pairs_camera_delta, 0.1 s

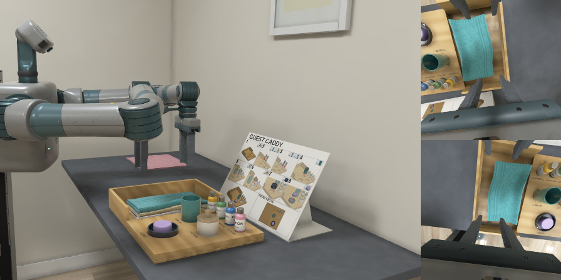R -244 90 1431, -3 98 18, 46 17 -87, 50. L -88 79 1510, -3 98 18, -47 -18 87, 50. Base. Camera 1324, 3 -98 -18

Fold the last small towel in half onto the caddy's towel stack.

R: position x=-13 y=-20 z=+31 rotation rx=+0.1 ry=+0.0 rz=+0.1 | L: position x=-14 y=-20 z=+32 rotation rx=+0.4 ry=+0.0 rz=+0.4 | base forward=+0 left=+0 turn_left=+0.0
